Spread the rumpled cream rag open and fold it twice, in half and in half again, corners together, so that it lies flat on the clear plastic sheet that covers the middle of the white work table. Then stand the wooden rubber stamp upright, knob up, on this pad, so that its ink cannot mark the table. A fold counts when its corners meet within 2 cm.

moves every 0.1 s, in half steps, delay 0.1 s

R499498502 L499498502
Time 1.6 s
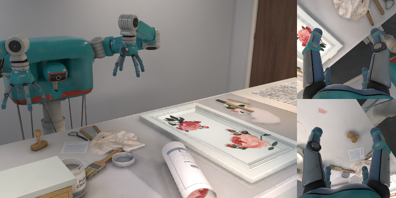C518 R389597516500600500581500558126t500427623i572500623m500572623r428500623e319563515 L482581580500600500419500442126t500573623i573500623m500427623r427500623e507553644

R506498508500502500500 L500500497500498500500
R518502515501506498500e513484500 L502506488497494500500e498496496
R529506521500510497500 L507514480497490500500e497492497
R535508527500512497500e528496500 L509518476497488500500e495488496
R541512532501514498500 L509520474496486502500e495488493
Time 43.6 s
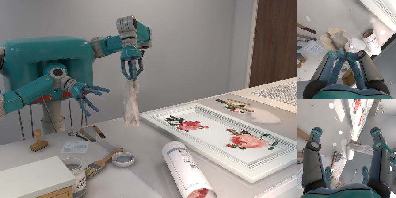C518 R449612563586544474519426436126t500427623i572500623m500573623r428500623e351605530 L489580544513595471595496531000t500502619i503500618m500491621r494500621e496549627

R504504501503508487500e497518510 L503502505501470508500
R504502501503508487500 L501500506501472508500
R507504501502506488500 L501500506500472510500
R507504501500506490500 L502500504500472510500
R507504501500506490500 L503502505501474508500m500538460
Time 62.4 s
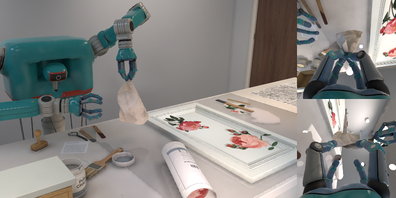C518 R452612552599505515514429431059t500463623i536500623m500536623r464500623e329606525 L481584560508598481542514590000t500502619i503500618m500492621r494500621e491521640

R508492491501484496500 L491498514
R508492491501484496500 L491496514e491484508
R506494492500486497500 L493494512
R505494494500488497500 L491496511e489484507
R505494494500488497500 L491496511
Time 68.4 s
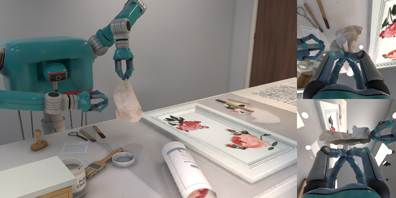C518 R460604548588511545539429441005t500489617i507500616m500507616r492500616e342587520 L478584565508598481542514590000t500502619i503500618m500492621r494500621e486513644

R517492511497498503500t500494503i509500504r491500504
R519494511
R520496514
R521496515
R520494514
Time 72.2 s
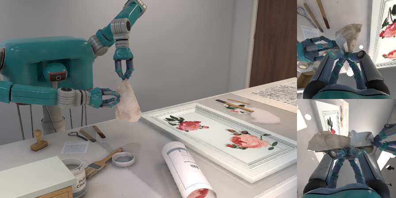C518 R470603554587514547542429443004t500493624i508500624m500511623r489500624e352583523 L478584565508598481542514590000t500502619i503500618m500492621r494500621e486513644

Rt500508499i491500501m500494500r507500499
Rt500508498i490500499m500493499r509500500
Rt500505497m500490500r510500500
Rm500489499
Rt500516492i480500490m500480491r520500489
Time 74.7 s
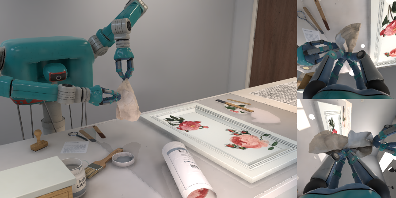C518 R470602555586520546545429446000t500495625i505500627m500507626r493500627e353578522 L478584566508598479548514586000t500502619i503500618m500492621r494500621e487514646

R496492507494498508500 L501498508498512499500
R494490508494500508500 L501498511498514499500
R495490506494500511500 L503498513498514499500
R496490505492500509500 L504498511500514497500
R496490507492500509500 L504500511500514497500
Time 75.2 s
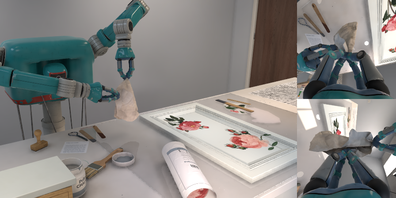C518 R469601556584529546551430450000t500495625i505500627m500507626r493500627e354568522 L479585568507597477559515580000t500502619i503500618m500492621r494500621e489515649

R495488509491500511500 L504498511498514499500
R495486509491500511500 L503498513498516499500
R496486507491500511500 L503498513498518499500
R496488507491500511500 L503500513498516499500
R495486509493500512500i449500441 L504498511498516499500
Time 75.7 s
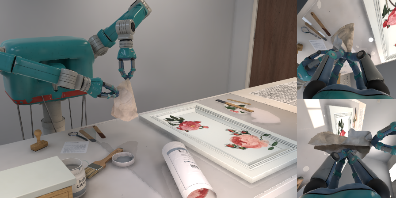C518 R468599557581541543558432456000t500495625i505500627m500507626r493500627e357555524 L481585571504597475570514570000t500502618i503500618m500492621r494500621e492516653

R497484510493500512500 L505498512497518497500
R497484510490498512500 L504498514498518496500
R497484510490498512500 L501498514500518497500
R498484509490500512500 L503498513498518499500
R498484512490500512500 L504498514498518499500
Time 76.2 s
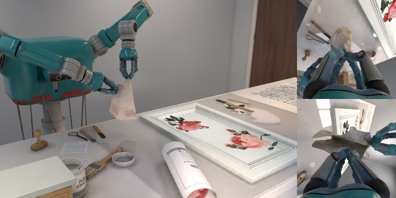C518 R467596559575553539566435462000t500495625i505500627m500507626r493500627e360541530 L482586574502596474581514557000t500502618i503500618m500492621r493500621e495518657

R497482513491500511500 L504498514498518499500m500538459
R497482513491500511500 L504498514497518497500
R498482512490500512500e517452542 L505498512498518496500
R500482513490500512500 L504498514500518497500
R500482513491500511500e517460545 L504498514498518499500
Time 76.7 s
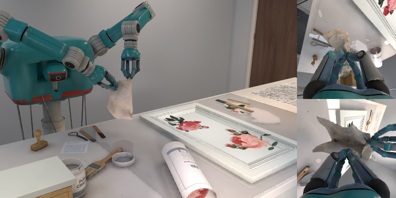C518 R467592562568565534573440467000t500495625i505500627m500507626r493500627e364528539 L484586577500596472590512541000t500502618i503500618m500492622r493500621e497520661

R500484513491500511500 L504498511498518499500
R501482511491500511500 L502498510498516499500
R503484513491500511500e518472544 L504498511497516497500
R503486513491500511500 L504498511497516497500
R501486511492500509500 L504498511498514499500
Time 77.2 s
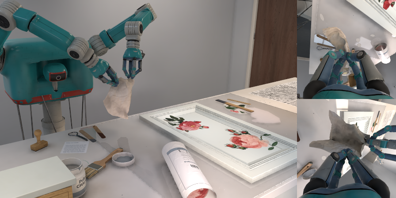C518 R467589565561574528579445472000t500495625i505500627m500507626r493500627e369519551 L485587580497595470596512526000t500502618i503500618m500492622r493500621e499522665

R501486511492500509500 L502498510500514497500
R501488511492500509500 L501498508500514497500
R501488511494500508500 L501498508498514499500
R501490511494500508500 L502498510498512499500
R502488510494500508500 L502498510498512499500
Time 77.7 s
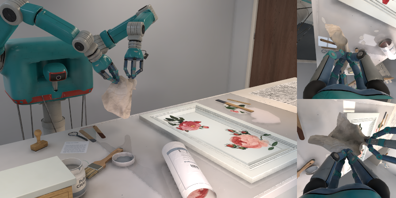C518 R468587567555580524583450476000t500495625i505500627m500507626r493500627e372515560 L486587582494595470599510513000t500502618i503500618m500492622r493500621e501524668

R502490510495498506500 L501498508498510499500
R502490510495500506500 L502498507498508499500m500538458
R501492508495500506500 L501498506500508500500
R499492507496500505500 L501498506500508500500
R499494504
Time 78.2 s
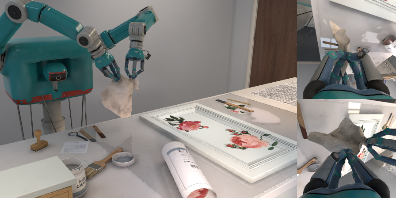C518 R468585570549585520586455478000t500495625i505500627m500507626r493500627e375514567 L487588584492595470599510504000t500502618i503500618m500492622r493500621e502526670

hold
hold
hold
hold
hold
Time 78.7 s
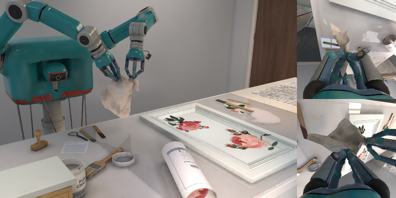C518 R468585570549585520587455478000t500495625i505500627m500507626r493500627e375513568 L487588584492595470599510503000t500502618i503500618m500492622r493500621e502526671

hold
hold
hold
hold
hold
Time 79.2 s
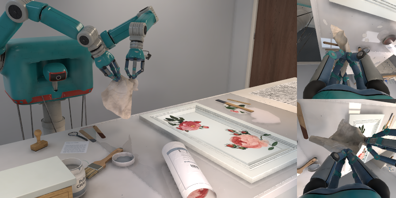C518 R468585570549585520587455478000t500495625i505500627m500507626r493500627e375513568 L487588584492595470599510503000t500502618i503500618m500492622r493500621e502526671

hold
hold
hold
hold
hold
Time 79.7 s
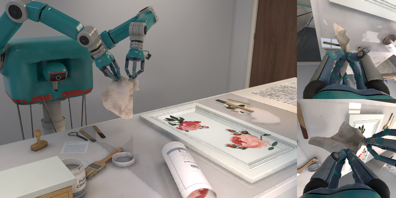C518 R468585570549585520587455478000t500495625i505500627m500507626r493500627e375513568 L487588584492595470599510503000t500502618i503500618m500492622r493500621e502526671

hold
hold
hold
hold
hold
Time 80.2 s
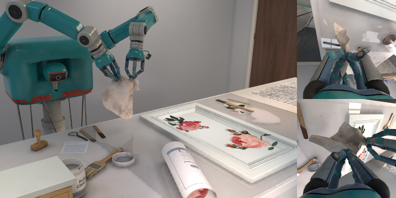C518 R468585570549585520587455478000t500495625i505500627m500507626r493500627e375513568 L487588584492595470599510503000t500502618i503500618m500492622r493500621e502526671

hold
hold
hold
hold
hold
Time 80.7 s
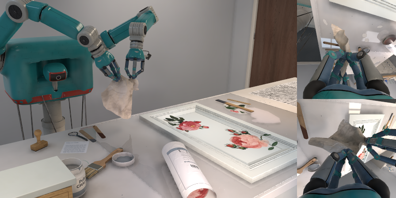C518 R468585570549585520587455478000t500495625i505500627m500507626r493500627e375513568 L487588584492595470599510503000t500502618i503500618m500492622r493500621e502526671

hold
hold
Rm500456446
hold
hold
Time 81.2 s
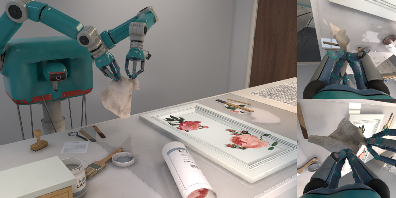C518 R468585570549585520587455478000t500495625i505500627m500507626r493500627e375513568 L487588584492595470599510503000t500502618i503500618m500492622r493500621e502526671

hold
hold
hold
hold
hold
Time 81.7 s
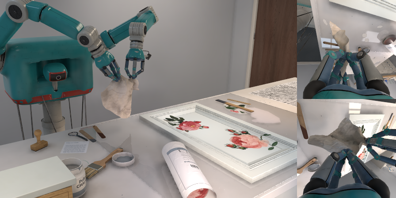C518 R468585570549585520587455478000t500495625i504500627m500507625r493500627e375513568 L487588584492595470599510503000t500502618i503500618m500492622r493500621e502526671

hold
hold
hold
hold
hold
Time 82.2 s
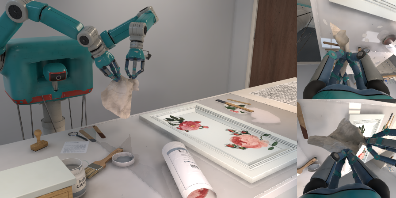C518 R468585570549585520587455478000t500495625i504500627m500507625r493500627e375513568 L487588584492595470599510503000t500502618i503500618m500492622r493500621e502526671

hold
hold
hold
hold
hold
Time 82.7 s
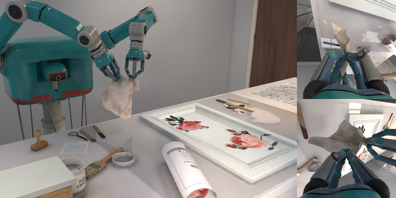C518 R468585570549585520587455478000t500495625i504500627m500507625r493500627e375513568 L487588584492595470599510503000t500502618i503500618m500492622r493500621e502526671

hold
hold
hold
hold
hold
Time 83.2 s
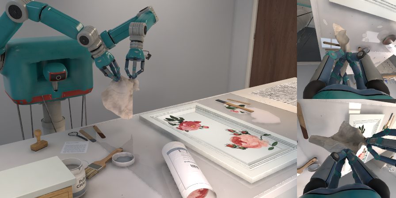C518 R468585570549585519587455478000t500495625i504500627m500507625r493500627e375513568 L487588584492595470599510503000t500502618i503500618m500492622r493500621e502526671

hold
hold
hold
hold
hold
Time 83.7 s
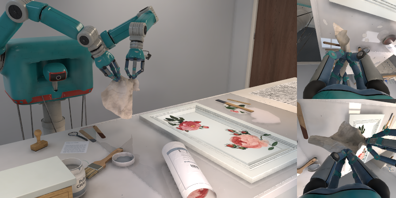C518 R468585570549585520587455478000t500495625i504500627m500507625r493500627e375513568 L487588584492595470599510503000t500502618i503500618m500492622r493500621e502526671

hold
hold
hold
hold
hold
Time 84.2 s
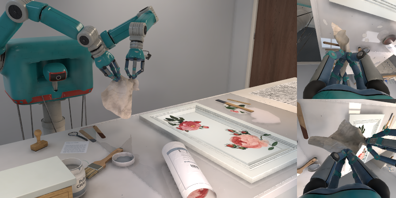C518 R468585570549585520587455478000t500495625i504500627m500507625r493500627e375513568 L487588584492595470599510503000t500502618i503500618m500492622r493500621e502526671

hold
hold
hold
hold
hold
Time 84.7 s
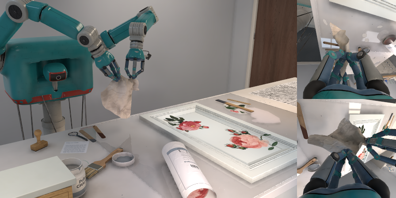C518 R468585570549585520587455478000t500495625i504500627m500507625r493500627e375513568 L487588584492595470599510503000t500502618i503500618m500492622r493500621e502526671

hold
hold
hold
hold
hold
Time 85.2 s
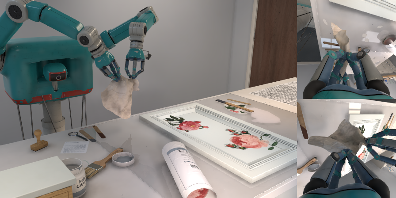C518 R468585570549585520587455478000t500495625i504500627m500507625r493500627e375513568 L487588584492595470599510503000t500502618i503500618m500492622r493500621e502526671

hold
hold
hold
hold
hold
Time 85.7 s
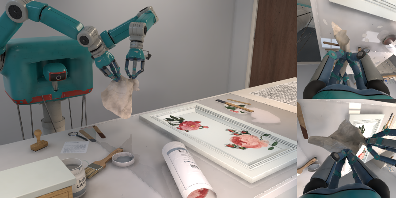C518 R468585570549585520587455478000t500495625i504500627m500507625r493500627e375513568 L487588584492595470599510503000t500502618i503500618m500492622r493500621e502526671

hold
hold
hold
hold
hold
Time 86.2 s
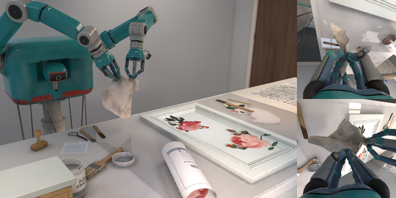C518 R468585570549585520587455478000t500495625i504500627m500507625r493500627e375513568 L487588584492595470599510503000t500502618i503500618m500492622r493500621e502526671

hold
hold
hold
hold
hold
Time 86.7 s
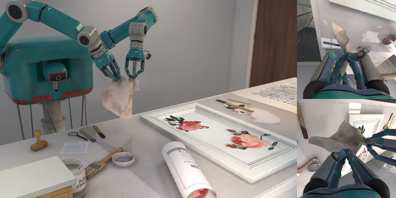C518 R468585570549585520587455478000t500495625i504500627m500507625r493500627e375513568 L487588584492595470599510503000t500502618i503500618m500492622r493500621e502526671

hold
hold
hold
hold
hold
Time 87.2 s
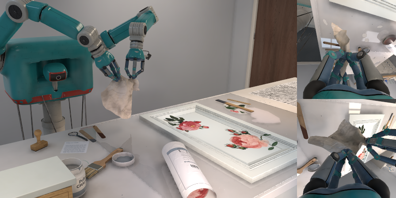C518 R468585570549585520587455478000t500495625i504500627m500507625r493500627e375513568 L487588584492595470599510503000t500502618i503500618m500492622r493500621e502526671

hold
hold
hold
hold
hold
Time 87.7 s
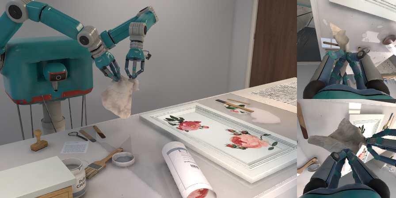C518 R468585570549585520587455478000t500495625i504500627m500507625r493500627e375513568 L487588584492595470599510503000t500502618i503500618m500492622r493500621e502526671

hold
hold
hold
hold
hold
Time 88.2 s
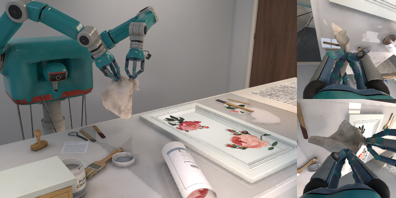C518 R468585570549585520587455478000t500495625i504500627m500507625r493500627e375513568 L487588584492595470599510503000t500502618i503500618m500492622r493500621e502526671

hold
hold
hold
hold
hold
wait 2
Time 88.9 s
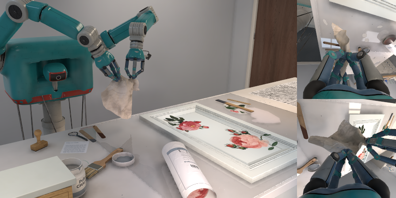C518 R468585570549585520587455478000t500495625i504500627m500507625r493500627e375513568 L487588584492595470599510503000t500502618i503500618m500492622r493500621e502526671

hold
hold
hold
hold
hold
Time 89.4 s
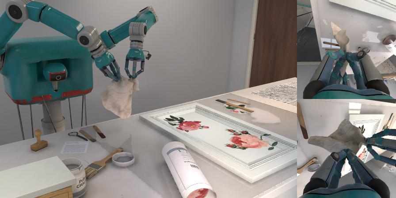C518 R468585570549585520587455478000t500495625i504500627m500507625r493500627e375513568 L487588584492595470599510503000t500502618i503500618m500492622r493500621e502526671

hold
hold
hold
hold
hold
R496498505497500497500 L499498504
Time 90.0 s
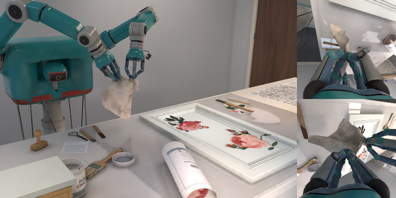C518 R468585570549585520587455478000t500495625i504500627m500507625r493500627e375513568 L487588584492595470599510503000t500502618i503500618m500492622r493500621e502526671

R495500509495500493500 L496500507
R494502511494500492500 L494502511501500498500
R492502509492498491500 L492502509
R492504509492498488500e491486514 L494504508
R495506509492500488500 L494506508
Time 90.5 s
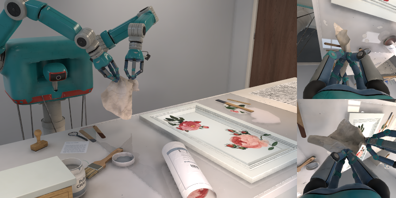C518 R467587572556582515583447482000t500495625i504500627m500507625r493500627e373510570 L486590586492595470600509503000t500502618i503500618m500492622r493500621e502526672

R495506509490500487500 L494506511
R492506509489500485500 L495504509503500500500
R492508506489500485500 L495506506
R493508505489500485500 L495510506
R496510505487500484500 L498512506
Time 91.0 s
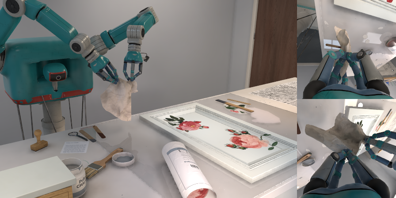C518 R466589573565576508576436487000t500495625i504500627m500507625r492500627e371508571 L484592588493596472600509503000t500502618i503500618m500492622r493500621e502527672

R496510505486500483500 L498510506501500498500e497496497
R496514505487500481500e502506491 L499510504
R497514503487500481500i450500442 L499510502503500500500
R498514499483504486500e509510495 L500514500
R500514500482506490500 L501514498
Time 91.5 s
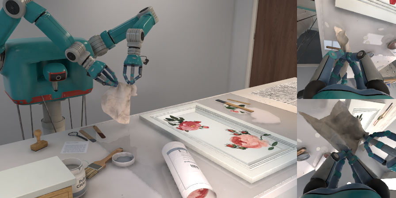C518 R466593573576565499564424496000t500496625i504500627m500507625r492500627e372509570 L484596588493596473600508504000t500502618i503500618m500492622r493500621e502527671

R503514500481508492500 L501514496
R503510497485508493500e516508521 L502514494
R501504498493504496500e506510489 L503508497
Re497514463
Re494518451
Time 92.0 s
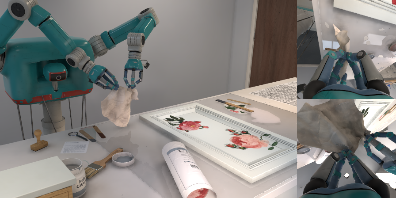C518 R467597573579560487560420502000t500496625i504500627m500507625r492500627e375511572 L485600587493596473600508503000t500502618i503500618m500492622r493500621e503528669

Re493522445 L499496502
Re492528441
Re491536438
Re491542438
Re493550437
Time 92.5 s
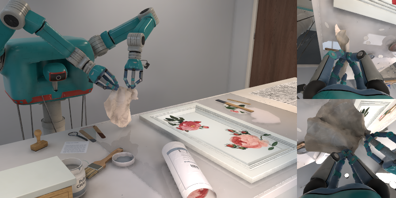C518 R466597572579560487560420502000t500496625i504500627m500507625r492500627e373518557 L485600587493596473600508504000t500502618i503500618m500492622r493500621e503528669

Re493558437
Re492566441
Re493572445
Re494578451
Re496584458
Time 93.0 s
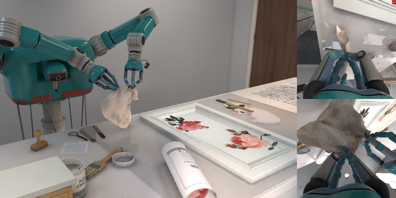C518 R466597573579560487561420502000t500496625i504500627m500507625r492500627e371534541 L485600587493596473600508503000t500502618i503500618m500492622r493500621e503528669

Re497590463
Re499592473
Re500592482
Re502596491 Le500502500
R500496503e503600500
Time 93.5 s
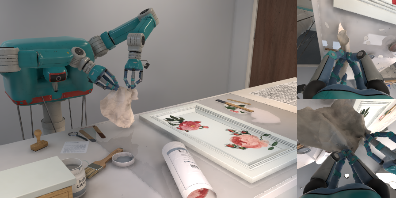C518 R466597572579560487561420502000t500496625i504500627m500507625r492500627e370559532 L485600587493596473600508503000t500502618i503500618m500492622r493500621e503528669

Re504598508
Re506596518
R503506497493504496500e506576521 L501504498
R509514489482508493500 L506508492
R511520486478510489500 L507516488
